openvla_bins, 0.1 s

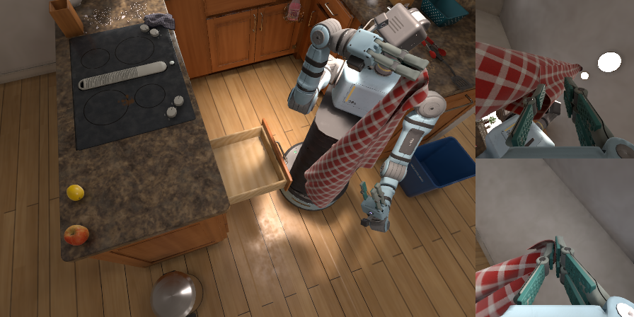R 384 -193 565, 68 57 -47, -51 -10 -85, 2. L 470 107 926, -46 -69 -57, 58 26 -78, 34. Camera 1970, 0 -44 -90

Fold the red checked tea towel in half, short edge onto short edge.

128 128 128 128 128 128 0 128 128 128 128 128 128 71
